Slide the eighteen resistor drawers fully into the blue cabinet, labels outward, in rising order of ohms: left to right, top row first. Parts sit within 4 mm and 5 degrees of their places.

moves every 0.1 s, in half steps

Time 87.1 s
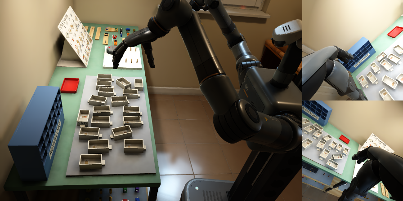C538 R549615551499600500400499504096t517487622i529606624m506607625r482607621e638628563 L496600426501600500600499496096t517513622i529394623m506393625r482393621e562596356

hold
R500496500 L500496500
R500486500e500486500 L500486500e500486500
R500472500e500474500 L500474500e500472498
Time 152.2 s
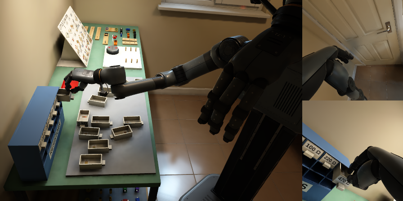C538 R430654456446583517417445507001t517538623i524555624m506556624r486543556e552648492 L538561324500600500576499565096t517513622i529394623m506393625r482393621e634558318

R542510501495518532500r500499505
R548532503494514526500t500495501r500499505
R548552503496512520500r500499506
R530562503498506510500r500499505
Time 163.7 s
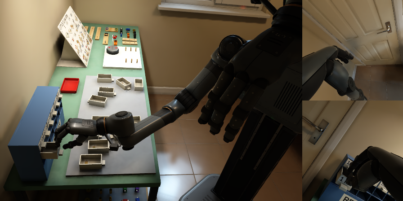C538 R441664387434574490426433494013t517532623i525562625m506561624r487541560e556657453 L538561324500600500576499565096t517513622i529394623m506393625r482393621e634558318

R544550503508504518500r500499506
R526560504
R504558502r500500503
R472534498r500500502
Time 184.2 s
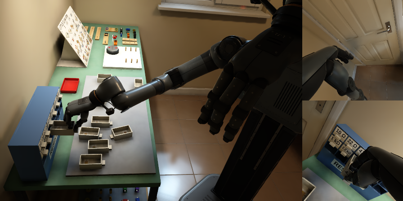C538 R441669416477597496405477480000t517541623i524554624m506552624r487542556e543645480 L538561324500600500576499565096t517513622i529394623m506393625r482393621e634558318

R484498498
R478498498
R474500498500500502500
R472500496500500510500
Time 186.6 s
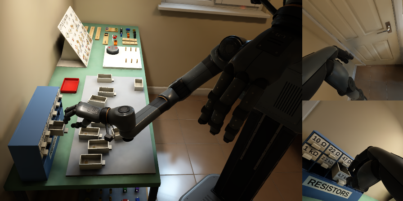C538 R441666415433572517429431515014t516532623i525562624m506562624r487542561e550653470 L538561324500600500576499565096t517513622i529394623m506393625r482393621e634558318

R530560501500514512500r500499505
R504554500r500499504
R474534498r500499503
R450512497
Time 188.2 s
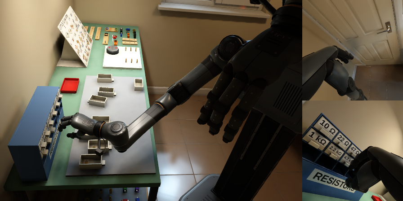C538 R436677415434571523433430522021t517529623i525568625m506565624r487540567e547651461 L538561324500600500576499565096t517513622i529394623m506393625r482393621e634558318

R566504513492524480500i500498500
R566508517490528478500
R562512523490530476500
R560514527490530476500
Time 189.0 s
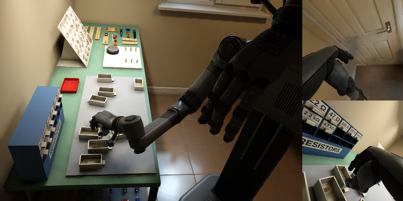C538 R464682425470591527433459562020t517529623i525565625m506565624r487540567e561660457 L538561324500600500576499565096t517513622i529394623m506393625r482393621e634558318

R562516529484528480500
R560516529482528482500
R560516529482530482500
R562520529482530484500
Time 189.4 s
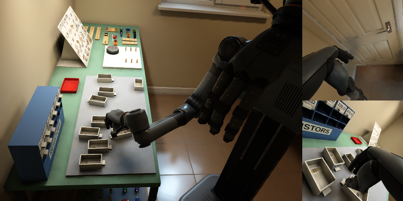C538 R478686431487597518443478579020t517529623i525565625m506565624r487540567e568663455 L538561324500600500576499565096t517513622i529394623m506393625r482393621e634558318

R558522529482528486500
R550522525486520488500
R538520517490512492500
R522512510
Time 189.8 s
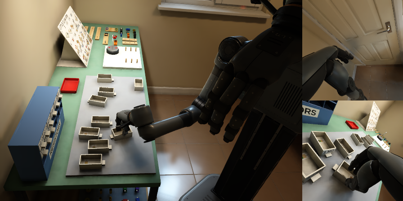C538 R488690436495599509453490588020t517529623i525565625m506565624r487540567e576665455 L538561324500600500576499565096t517513622i529394623m506393625r482393621e634558318

R508504502
R500500500502502500500
hold
R500500500500500500500
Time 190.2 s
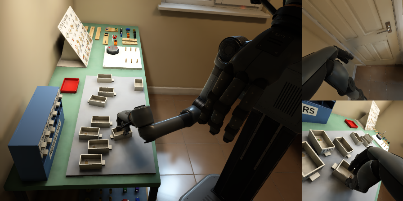C538 R488690436495599510454489588020t517529623i525565625m506565624r487540567e577665454 L538561324500600500576499565096t517513622i529394623m506393625r482393621e634558318

R500504500t500502500i500497500m500498500
R502516500t500504500i499495500m500495500
R502530500i499494500e504502510
R500532500498500500500t500504500i499494500m500495500
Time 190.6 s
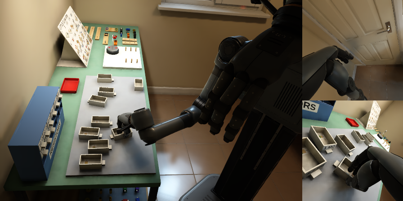C538 R489695436496599510454489588012t517532623i525560625m506560624r487540567e578665455 L538561324500600500576499565096t517513622i529394623m506393625r482393621e634558318

R498524502t500504500i499494500m500495500
R500514500i499494499m500495500
Rt500504500i499494499m500495500
Rt500504500m500495500
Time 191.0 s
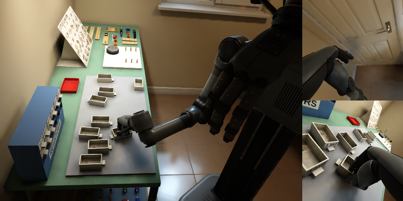C538 R489697436495599509454490588002t517536623i524554625m506555625r487540567e578666456 L538561324500600500576499565096t517513622i529394623m506393625r482393621e634558318

R500496500t500504500i500500501m500496500
R500478500t501511496i500495498m500495497r500500499
R500460500t503524489i499487494m500490493r500500497
R502454502500492500500t505533482i498481490m500485490
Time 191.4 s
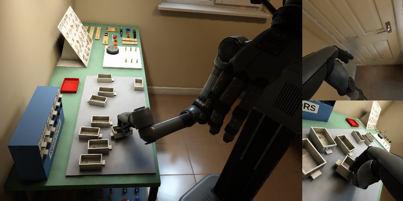C538 R488692436495600509453490588000t517539623i524553624m506552623r487540565e577665455 L538561324500600500576499565096t517513622i529394623m506393625r482393621e634558318

R500458502500482500500r500500497
R502474502502472500500t505532484i498481491r500500497
R502486502502466500500r500500497
R500490502500464500500r500500497
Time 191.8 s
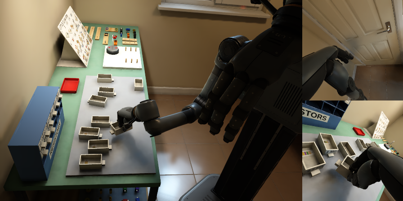C538 R489687436494599509438489577000t517540622i524553625m506552623r487540562e579666460 L538561324500600500576499565096t517513622i529394623m506393625r482393621e634558318

R500490504500464500500e507500556
R502492506500464500500i498480490r500500497e501496570
R502494506500464500500e505496564
R502496508498464500500
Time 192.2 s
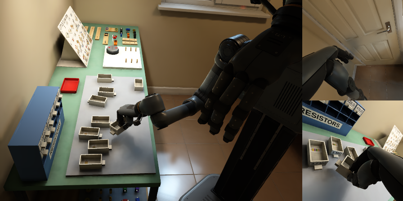C538 R489685437492599507417489555000t517540622i524553625m506552623r487540558e580666473 L538561324500600500576499565096t517513622i529394623m506393625r482393621e634558318

R502496508498464500500r500501499e525500538
R502496510500464500500e527498534
R502496510500464500500e521494540
R502498510500464500500t505531484r500501499e517490548
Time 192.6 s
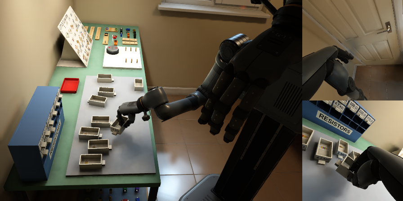C538 R489684439491599504405490530000t517540622i524553625m506552623r487541558e585665481 L538561324500600500576499565096t517513622i529394623m506393625r482393621e634558318

R502500510500464502500
R502500510500464502500
R502498510498466500500
R502498510498466500500
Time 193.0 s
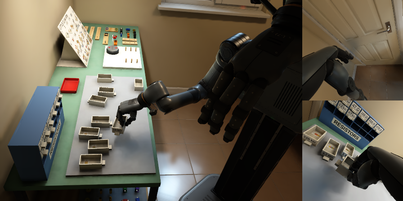C538 R490684441490599502401490507000t517540622i524553625m506552623r487542557e588662492 L538561324500600500576499565096t517513622i529394623m506393625r482393621e634558318

R502500510500464500500
R502500510500464500500
R502500510500464500500
R502500510500464500500
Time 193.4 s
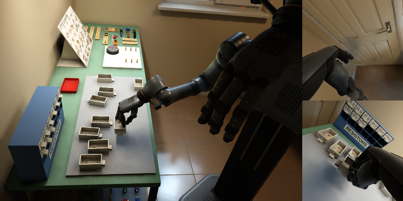C538 R490684443490599499403490477000t517540622i524553625m506552623r487542557e589658501 L538561324500600500576499565096t517513622i529394623m506393625r482393621e634558318

R502502508500464500500e495468550
R502504508498464500500
R502504508498464500500
R500506508500464500500
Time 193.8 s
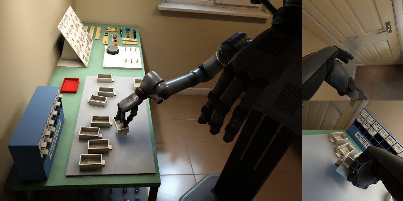C538 R490685444490599496412490455000t517540622i524553625m506552623r487542557e587650511 L538561324500600500576499565096t517513622i529394623m506393625r482393621e634558318

R500508506500464500500
R500508506500464500500
R502508504500464500500
R502508502500464500500i498479490m500486493r500501500
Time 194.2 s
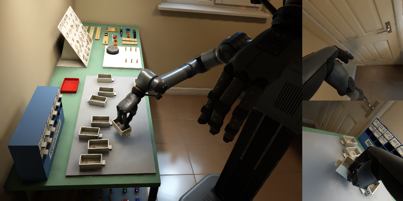C538 R490687446491599494427490432000t517540622i524553625m506552623r487542557e583642519 L538561324500600500576499565096t517513622i529394623m506393625r482393621e634558318

R500512502500466500500
R500528502498478500500
R500544500498490498500
R500542500
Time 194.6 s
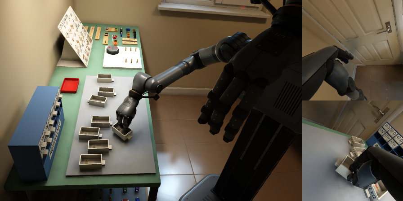C538 R490694446493599492440490420000t517540622i524553625m506552624r486543557e579638521 L538561324500600500576499565096t517513622i529394623m506393625r482393621e634558318

R500530500
R500516500
hold
R502502500
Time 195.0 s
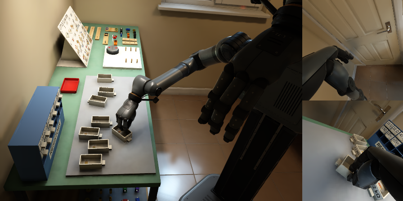C538 R490697446493599492440490421000t517539623i524553625m506552624r486543557e579639521 L538561324500600500576499565096t517513622i529394623m506393625r482393621e634558318

hold
hold
hold
R500498500t502517493i499489495m500493496
Rt500501500i500499500m500499500
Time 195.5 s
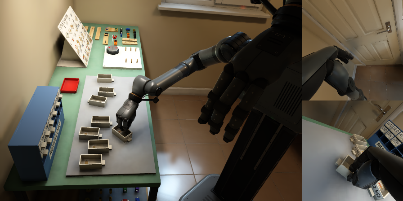C538 R490697446493599492440490421000t517539623i524553625m506552624r486543557e579639521 L538561324500600500576499565096t517513622i529394623m506393625r482393621e634558318

R500498500t500499500i500501500m500501500
Rt500499500i500502500m500502500
Rt500499499i500502499m500502499
R500496500t500498500i500503500m500503500
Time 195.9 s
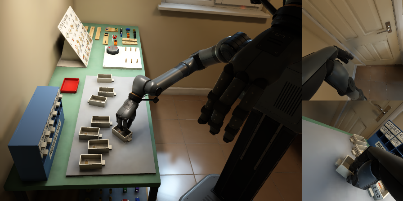C538 R490697446493599492440490421002t517536623i524555625m506554624r486543557e579639521 L538561324500600500576499565096t517513622i529394623m506393625r482393621e634558318

R500486500t500491500i501511500m500510500r500499504
R500476500t500491500m500510500r500498506
R500470500500506500500t500494500i501507500m500508500r500498507
R500470500500514500500r500499505
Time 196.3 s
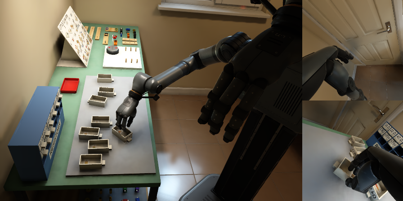C538 R490693446493599492440490421018t517529623i525564625m506563624r487541561e579638521 L538561324500600500576499565096t517513622i529394623m506393625r482393621e634558318

R502478496500524500500r500500504
R504486494502532500500
R504494492502536500500r500500502
R504498490500536500500
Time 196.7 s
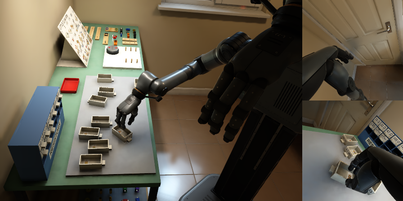C538 R491689445492600494425490434021t517528623i525565625m506565624r487541566e584644517 L538561324500600500576499565096t517513622i529394623m506393625r482393621e634558318

R502498490500536502500
R502500490500536502500
R504500490500536500500
R504500490500536500500
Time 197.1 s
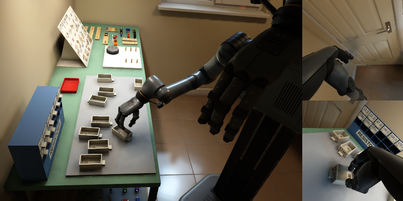C538 R492689443490599496409490460021t517528623i525565625m506565624r487540567e589653508 L538561324500600500576499565096t517513622i529394623m506393625r482393621e634558318

R504502490502536500500
R504502490502536500500
R504502490500536500500
R504502490500536500500
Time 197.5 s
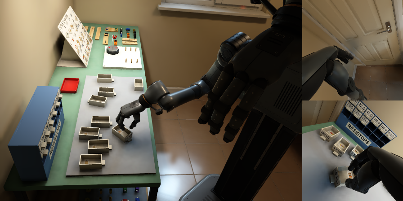C538 R492689441490599499402490483021t517528623i525565625m506565624r487540567e592660497 L538561324500600500576499565096t517513622i529394623m506393625r482393621e634558318

R502502490500538500500
R502502490500536500500
R504502490502536500500
R504502490502536500500
